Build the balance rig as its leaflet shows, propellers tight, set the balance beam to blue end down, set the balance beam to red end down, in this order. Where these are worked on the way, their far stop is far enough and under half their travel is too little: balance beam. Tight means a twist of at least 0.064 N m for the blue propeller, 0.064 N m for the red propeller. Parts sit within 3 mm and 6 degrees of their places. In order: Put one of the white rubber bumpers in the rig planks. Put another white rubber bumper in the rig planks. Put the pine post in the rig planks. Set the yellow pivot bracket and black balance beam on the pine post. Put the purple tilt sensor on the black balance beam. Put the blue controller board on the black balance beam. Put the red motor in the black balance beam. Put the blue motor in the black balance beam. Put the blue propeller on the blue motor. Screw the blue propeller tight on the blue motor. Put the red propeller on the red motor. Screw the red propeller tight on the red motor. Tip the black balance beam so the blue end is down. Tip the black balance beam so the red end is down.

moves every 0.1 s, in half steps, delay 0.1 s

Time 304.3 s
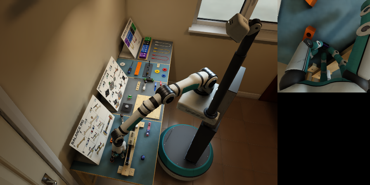C549 R469841399501600500590500456028t500482646i611464630m512516649r484522646l475492646e545726443

R503484501t500503500
R502480499t500505500m499496499
R502476495
R501476493t500504500m499496499
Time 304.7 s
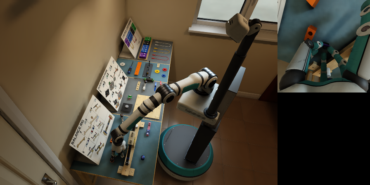C549 R469838399500600500590500456025t500484647i611464630m513514649r484522646l475492646e545724444

R501478493
R500480496t500499500
R501484497t500497500
R502488499
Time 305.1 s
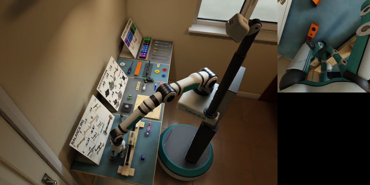C549 R468834397500600500590500456021t500486647i611464630m512510648r484522646l475492646e545722443

hold
hold
hold
Rt500495499m500505500
hold
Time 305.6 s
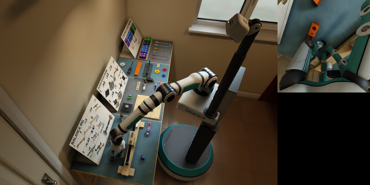C549 R468833397500600500590500456023t500484647i611464630m511510648r484522646l475492646e545722443

Rt500493500m500505500
Rt500495501m502504500
Rm502504500
hold
